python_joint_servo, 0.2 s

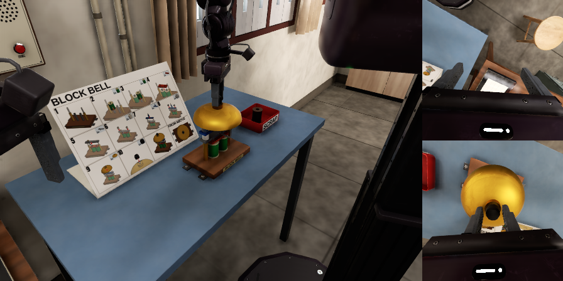R joints 85 42 -104 116 -76 -11 164, 381 -143 1037, 0 0 -100, 0 100 0, 36. L joints -32 124 12 100 -60 24 120, 450 441 1158, 0 0 -100, 0 100 0, 110. Torso joints 919. Base. Camera 180 572 1382, 25 -79 -56, -96 -29 0
right.servo_j([1.484, 0.730, -1.820, 2.027, -1.320, -0.194, 2.855])
right.gripper.move(0.036)
left.servo_j([-0.550, 2.171, 0.203, 1.744, -1.055, 0.423, 2.088])
left.gripper.move(0.110)
torso.move(0.919)
base.move(0.000, 0.000, 0.000)

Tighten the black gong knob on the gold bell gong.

right.servo_j([1.517, 0.720, -1.855, 2.030, -1.300, -0.178, 2.665])
left.servo_j([-0.554, 2.170, 0.203, 1.744, -1.052, 0.421, 2.089])
torso.move(0.920)
